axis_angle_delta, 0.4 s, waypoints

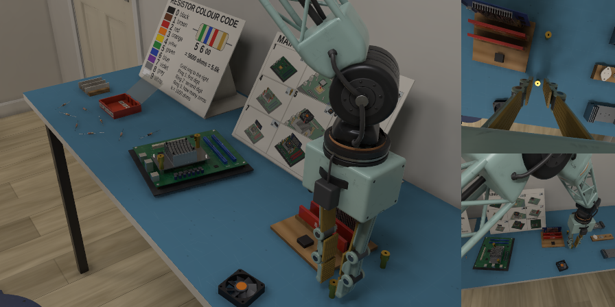R 565 -769 52, 0 0 -100, 0 -100 0, 30. Camera 75 -1125 632, 52 68 -51, 79 -61 0

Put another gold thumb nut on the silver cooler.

position: 0.0 0.0 0.0; rotation: -0.80 -0.60 0.00 0.1; gripper: 1.2
